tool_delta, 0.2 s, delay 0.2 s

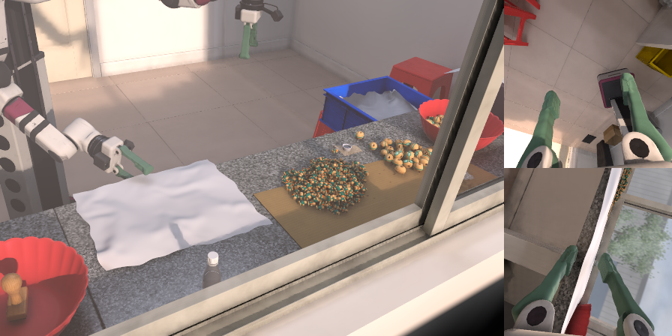R -215 681 946, 85 25 -46, 22 -97 -11, 36. L 28 489 1367, 0 100 0, -23 0 -97, 100. Camera 1433, 4 56 83, 100 -8 0

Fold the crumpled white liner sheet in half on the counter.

R500500500500500500464
